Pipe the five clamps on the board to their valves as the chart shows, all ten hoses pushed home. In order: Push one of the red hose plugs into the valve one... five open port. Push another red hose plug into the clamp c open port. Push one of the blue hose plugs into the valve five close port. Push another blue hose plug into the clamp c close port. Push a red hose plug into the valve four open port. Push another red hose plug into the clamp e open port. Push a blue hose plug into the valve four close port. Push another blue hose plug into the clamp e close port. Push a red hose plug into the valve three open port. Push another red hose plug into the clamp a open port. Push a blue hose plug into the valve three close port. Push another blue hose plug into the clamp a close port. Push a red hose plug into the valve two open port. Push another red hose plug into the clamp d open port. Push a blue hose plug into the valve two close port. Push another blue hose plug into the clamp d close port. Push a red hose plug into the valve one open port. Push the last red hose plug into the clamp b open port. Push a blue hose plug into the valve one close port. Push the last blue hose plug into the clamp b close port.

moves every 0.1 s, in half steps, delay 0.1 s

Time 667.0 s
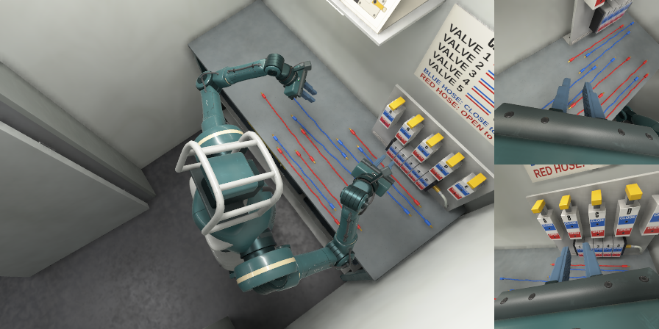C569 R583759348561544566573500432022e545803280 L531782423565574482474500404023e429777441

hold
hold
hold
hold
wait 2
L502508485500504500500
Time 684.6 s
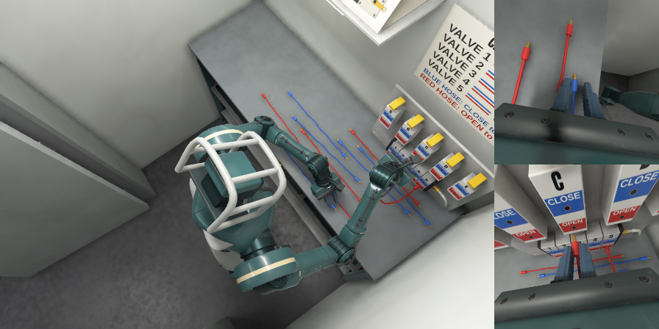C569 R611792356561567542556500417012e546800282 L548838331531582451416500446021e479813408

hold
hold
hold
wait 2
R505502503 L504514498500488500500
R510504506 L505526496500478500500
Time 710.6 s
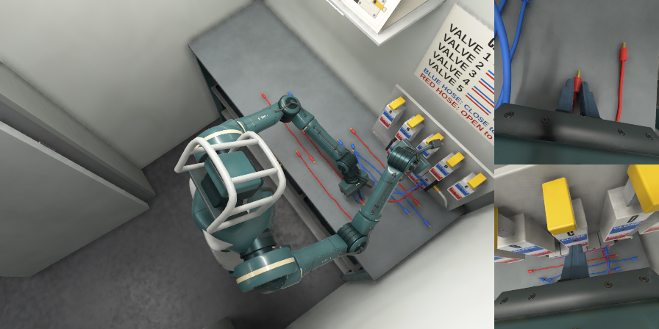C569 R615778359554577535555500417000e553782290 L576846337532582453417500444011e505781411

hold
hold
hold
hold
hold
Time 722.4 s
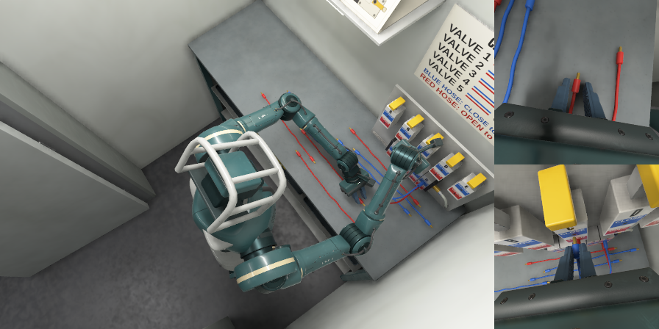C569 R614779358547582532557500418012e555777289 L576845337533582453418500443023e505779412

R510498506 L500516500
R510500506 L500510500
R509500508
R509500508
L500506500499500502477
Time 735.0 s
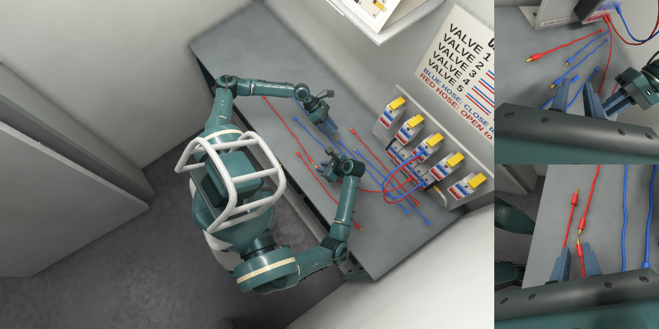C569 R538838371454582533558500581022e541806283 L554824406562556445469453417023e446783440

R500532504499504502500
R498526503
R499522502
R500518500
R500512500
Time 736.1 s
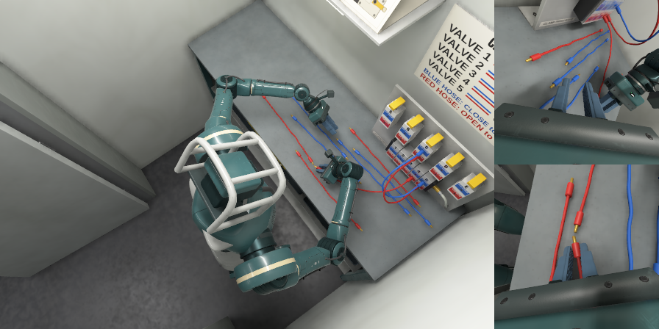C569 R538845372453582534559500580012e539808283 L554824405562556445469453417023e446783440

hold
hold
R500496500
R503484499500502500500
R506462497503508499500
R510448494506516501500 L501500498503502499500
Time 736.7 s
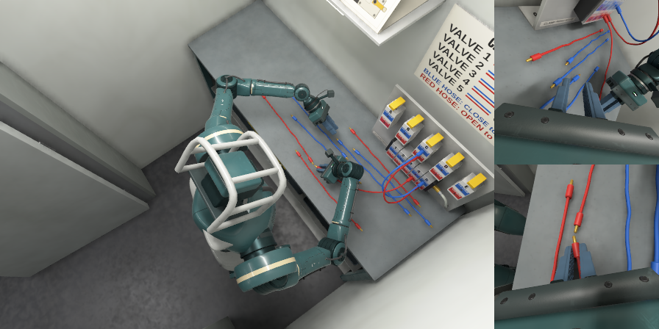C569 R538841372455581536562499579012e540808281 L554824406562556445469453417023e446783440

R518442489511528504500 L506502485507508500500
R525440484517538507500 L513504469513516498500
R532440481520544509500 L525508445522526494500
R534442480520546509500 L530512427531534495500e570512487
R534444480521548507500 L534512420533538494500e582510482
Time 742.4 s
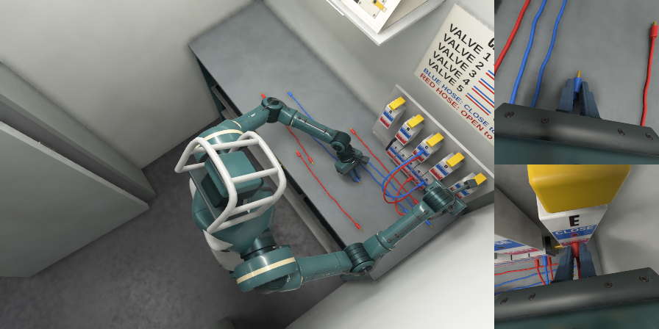C569 R640791325555580524556486419012e557785274 L575846360537582456423500436011e489795419

hold
R498500499
hold
L502504501
R495496497 L502496501
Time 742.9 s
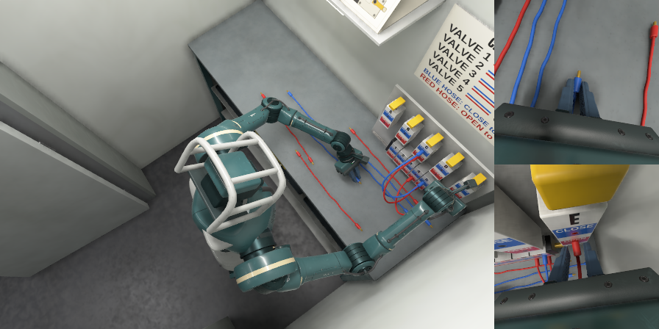C569 R639791325555580524556486419025e557785274 L575846360537582456423500436011e489795419

R484486496503498499500 L502486501497498501500e503488506
R464476498505492499500 L503472499492494502500
R443470499509486496500 L505466496486488501500
R421466505513476494500 L510468494476480502500
R405466513518466492500 L513472494468474504500
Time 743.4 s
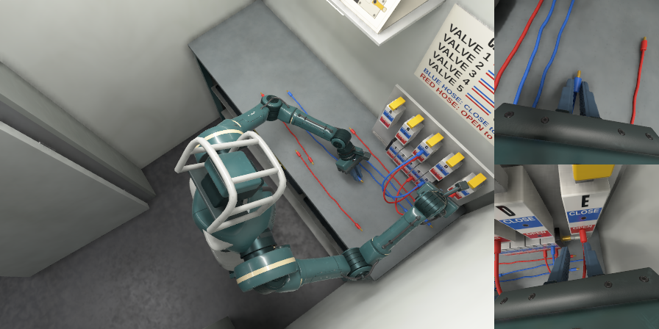C569 R627784325554576535565489425025e554792269 L576840359540577451430491429012e488794420

R394470520521460491500 L516476493462470506500
R388474526521458491497 L517480494460468505500
R387484532517456494500 L517484494460468505500
R388496539514452499500 L516482493460468505500
R390508548510450503500 L517482491458466506500
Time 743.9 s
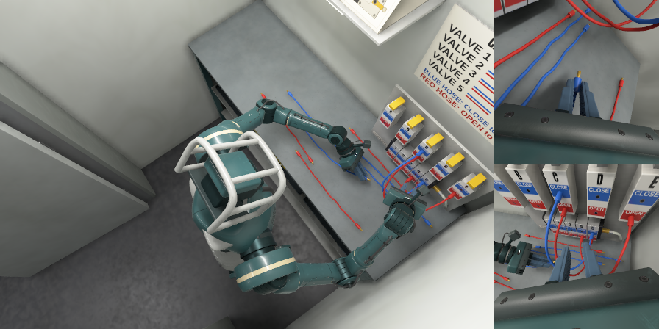C569 R597778332537564567589495455022e546805265 L581834357554559439454460421012e482800419

R392514551505450503500 L517482491458466506500
R391518553505448503500e482520508 L517478491460468505500
R391518553505448503500e487516499 L517474494460468505500
R392518551505450503500 L518470492459466507500
R392518551504450505500 L519466490460466505500
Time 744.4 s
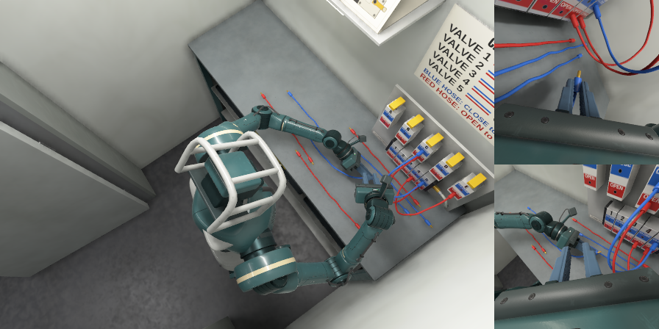C569 R567783346501561579600498500022e541810266 L586828355571538441481429432012e477807416

R400518546502452504500 L519464490460466505500
R413516540503458502500 L518466489458468506500
R437510529503470502500 L520468489460468505500
R460506518502482501500 L528472491462468506500
R481504510 L544480491465470505500
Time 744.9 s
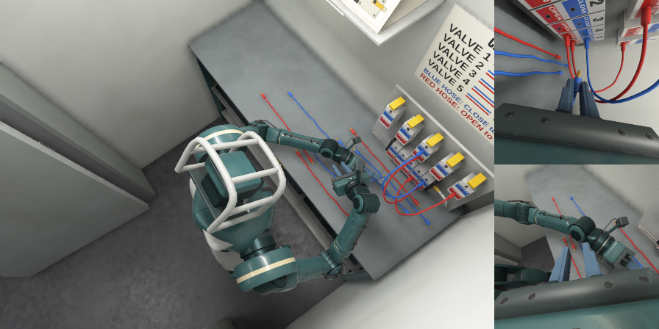C569 R546786355474559576595500533022e537812272 L592818352586521454502408461012e474819400

R496502502500498500500 L562490489468472504500
R501500498 L573502489473478503500
L577508486480484502500
L569508489487488502500
L552506493492492502500
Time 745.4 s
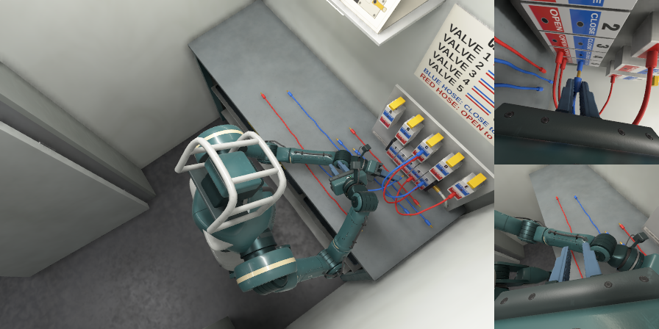C569 R546786355473559576594500534022e537813273 L611818349593514467509402485012e486820381

L533504498
L519502499
L507500500
hold
L502500501
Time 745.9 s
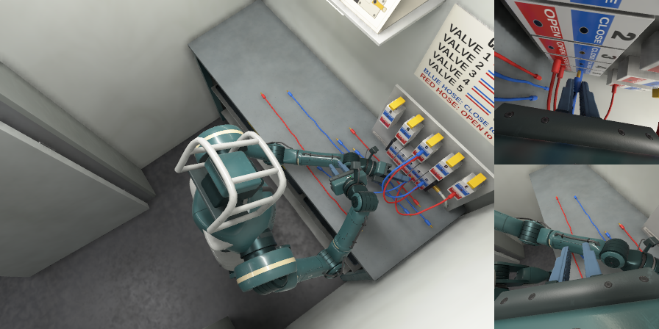C569 R546786355473559576594500533022e537813273 L615819349594514468510401486012e490818379

hold
L500500500
hold
hold
hold
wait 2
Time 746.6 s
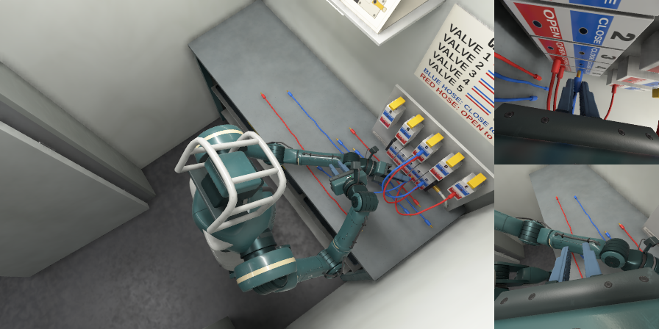C569 R546786355473559576594500533022e537813273 L616819349594514468510401486012e491817379

L505500503
L510500506
L512500507
L510500506
L510500506
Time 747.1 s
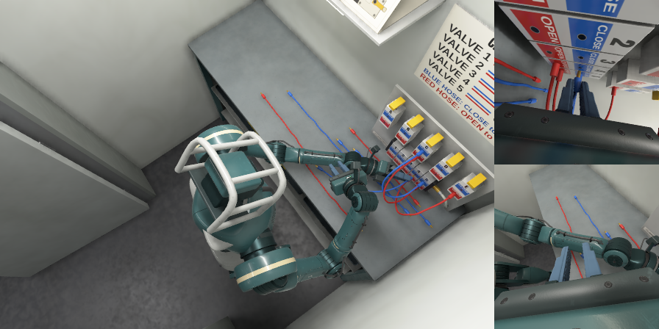C569 R546786355473559576594500533022e537813273 L618819350594514468510401486012e493815381

L513498510
L514500512
L517500514
L518500517
L520500518
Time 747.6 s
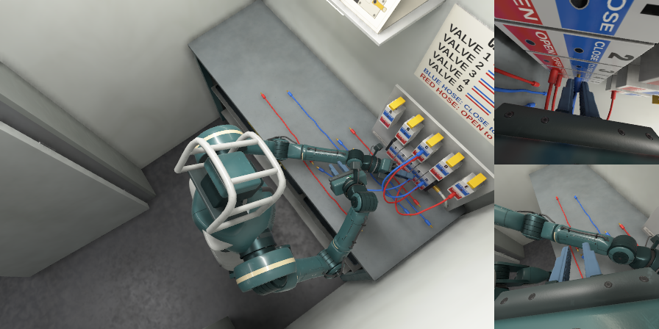C569 R545786355473559576594500533022e537813273 L620819352593514467510401486012e496812385

L520500518
R503502502
L504500505
L498500499
L497500498
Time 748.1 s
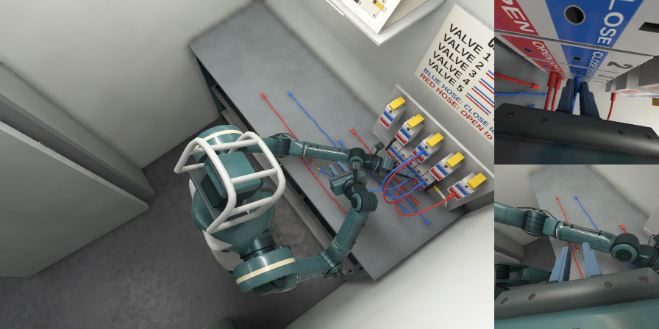C569 R546786355473559576594500533022e537813273 L621819352594514467510402486012e496812384

L497500498
hold
hold
hold
hold
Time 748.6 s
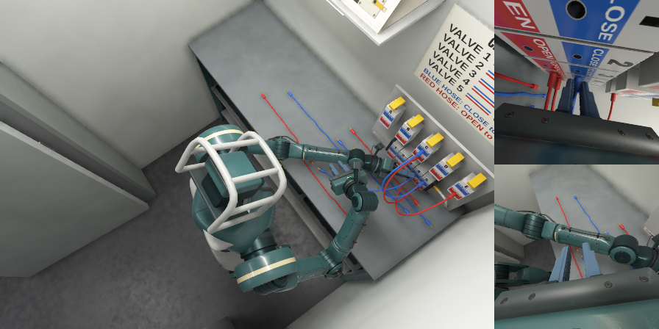C569 R546787355473559576594500533022e537813273 L621819352594514468510401486012e496812384

L497500498500500500512
hold
hold
hold
L496500500
L485498503
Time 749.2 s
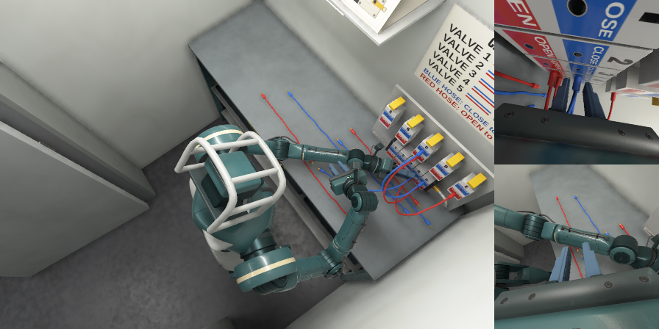C569 R546786355473559576594500533022e537813273 L620819352594514468510401486024e495813383

L465496510
L440494516
L417490524
L402488531503502499500
L399490539510506499500
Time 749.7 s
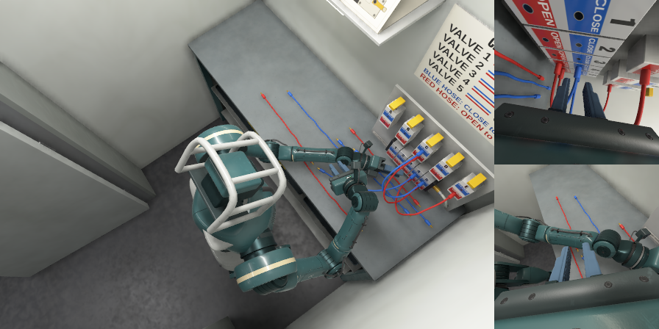C569 R546786355473559576594500534022e537813273 L605817356594514468510402486024e478824385

L409496547517512498500e425496595
R500514504498496499503 L423502555524522498500e441464632
R496540511495488497500 L436508560532528496500e458430651
R494570519490480494500 L444512565540532495500e468406648
R492594526484474491500 L446516570541532496500
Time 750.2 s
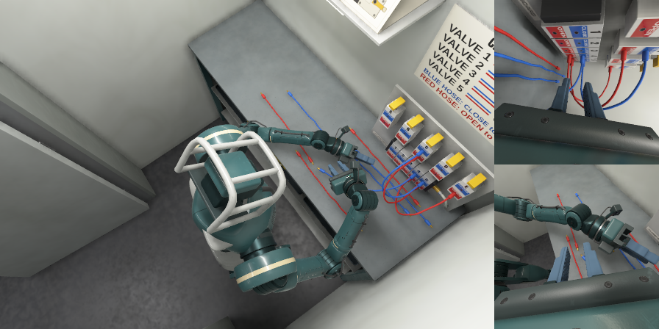C569 R545792357469562573592499539025e536813272 L582817370588521456503407462024e462812418

R490606529482470487500e493504512 L447516573540532498500
R489610528482468487500e495502518 L448514571541532496500
R489610528484468488500e497498521 L447512569540532495500
R490610529484468488500 L447514569540532495500
R492600526484472488500 L450514568540530495500
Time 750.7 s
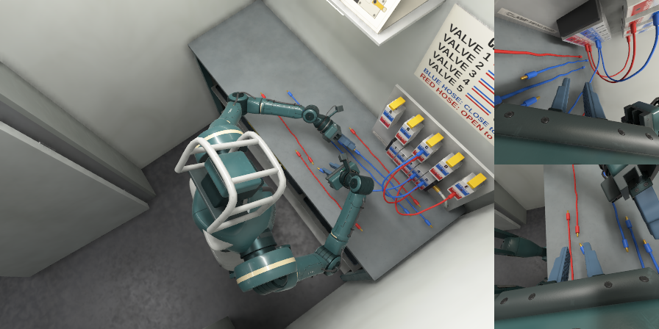C569 R542822365458575551576499565025e535813278 L567821389573538443485428432024e452798432

R494578519487478490500 L454514561536528498500
R496548511492488493500 L463510548529522498500
R497520505 L477506533520516498500
R500504500498500499500 L487506518512508500500
L495502509
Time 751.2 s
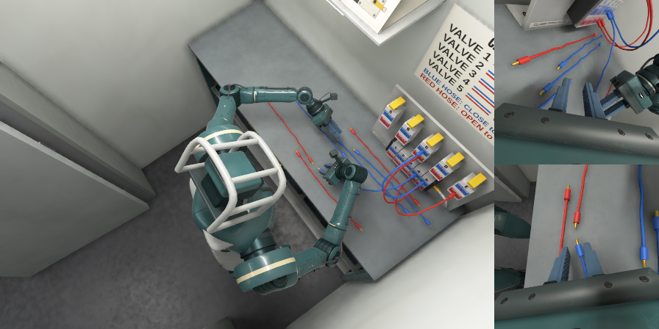C569 R541837369457582538566500575025e535812282 L557824402562552441467449420024e448793436

R500498500500500500500
L500500500500500500500
hold
R502508501500496500497
R502522504501486498500
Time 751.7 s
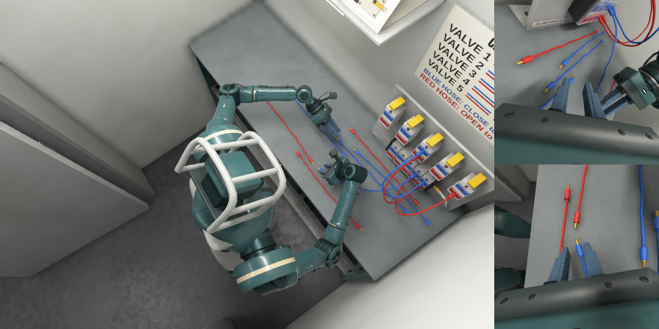C569 R541838369456582537565501576024e535812282 L556824402561553442467450420024e448792436

R500528504501484498500
R501528503
R499526502500498500500
R498522499
R500514500
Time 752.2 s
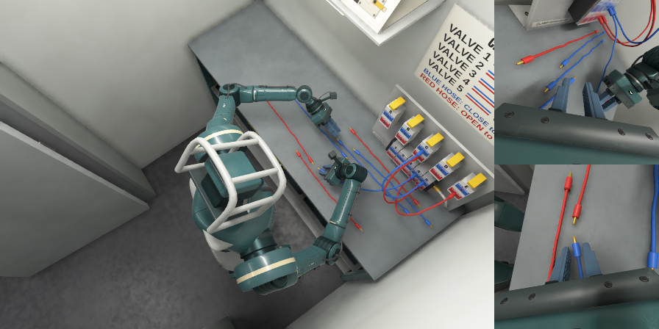C569 R541845369454582534559500580022e535811284 L556824402561553442467450420024e448792436

hold
hold
R502504501500500500479
hold
R502504501
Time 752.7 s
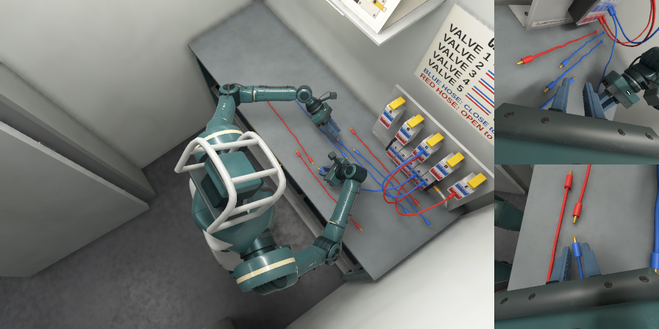C569 R541845369453582534559500581013e535811284 L556824402562553442467450420024e448792436

hold
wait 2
R500494500
R503480499501504498500 L499500497
R509456496503510499500 L498502483504504500500
R519434490504516500500 L498506464510510499500
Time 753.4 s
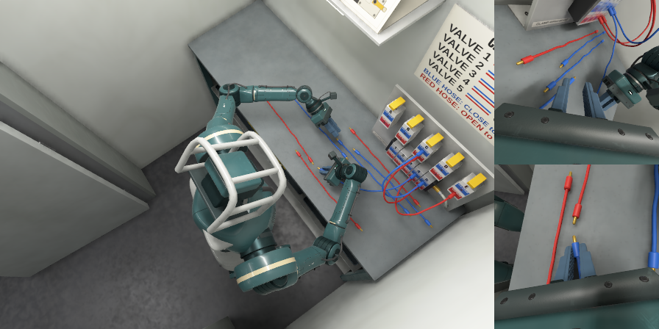C569 R542842369455582536561499579011e535811282 L556824402561553442467450420024e448792436

R533414482506528501500 L498510435515516497500
R546400476508540502500 L497516408523520497500
R554394471509546500500 L495518391528524495500
R556392470511550501500 L494518381530528496500
R557394468511552501500e513490482 L494518381530528496500
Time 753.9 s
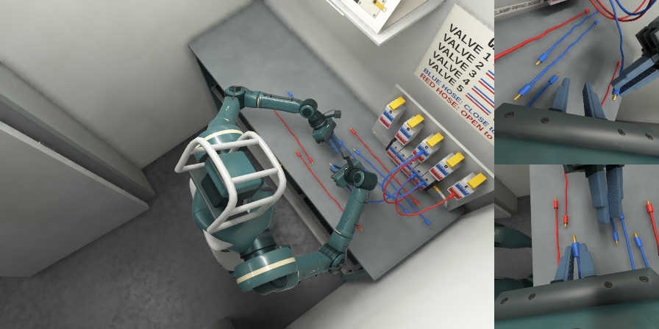C569 R553816363470579554584495554011e540810274 L556828379552563443451468419024e458796433

R558394467511552501500 L494520381530528496500
R560394468511552501500 L492520380530528496500
R563398467509552500500 L494520381530528496500
R570412462505550499500 L502518384527524497500
R579430455503550499500e534462480 L514518386523520497500
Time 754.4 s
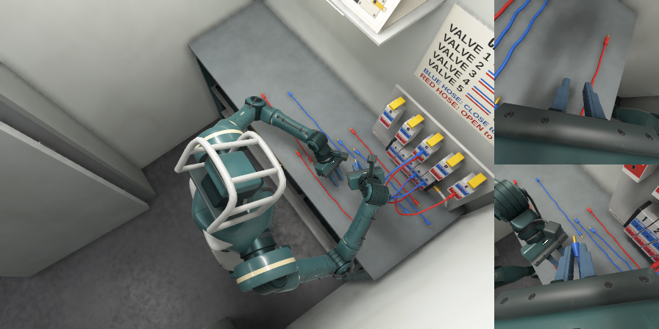C569 R570787354501572569600493506011e546803272 L555833346540577450429491430024e479803419

R591456446498552499500e535460463 L532516392515514497500
R604476440494552499500 L545514397508510498500
R610486436493552500500 L552512405504506500500
R612492433491552500500 L551512419
R613494431489552499500 L541508440500500500500
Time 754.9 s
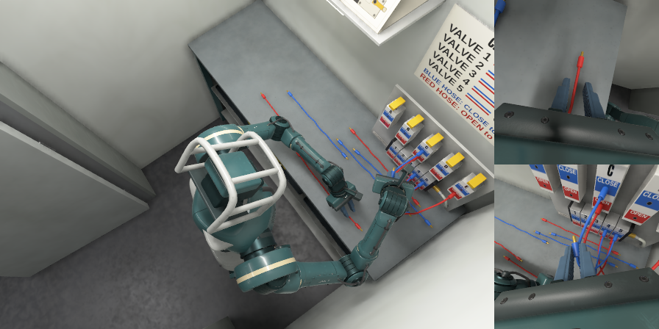C569 R597778338533575557590492458011e554793264 L566837317536582455422500437024e499804396

R612494433491552500500 L526504462
R607498441490550501500 L514502483
R601502452490544501500
R584506470492534502500
R564510486493524500500
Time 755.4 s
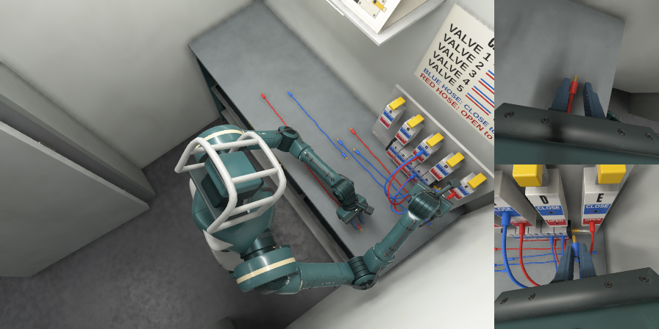C569 R627777322552580530563488424011e559782265 L571839310536582455422500437024e502803390

R540508498496514500500
R521504503
R509502505
R501502503
hold
